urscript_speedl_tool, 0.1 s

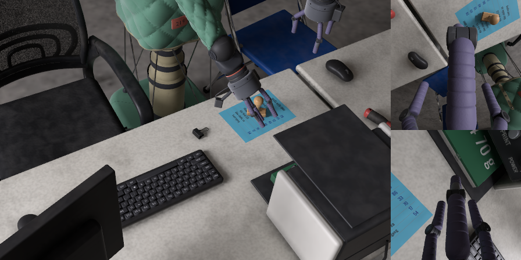R 255 1134 1022, 57 70 -43, 33 -68 -66, 45. L 383 976 1194, 0 100 0, -87 0 -50, 102. Camera 1265, 3 76 65, 100 -4 0

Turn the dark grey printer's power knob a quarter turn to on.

speedl(in_tool([-0.048, 0.058, 0.049, -0.41, -0.16, -0.23]), a=5) # right
rq_move(155) # right
speedl(in_tool([0.000, 0.000, 0.000, 0.00, 0.00, 0.00]), a=5) # left
rq_move(0) # left
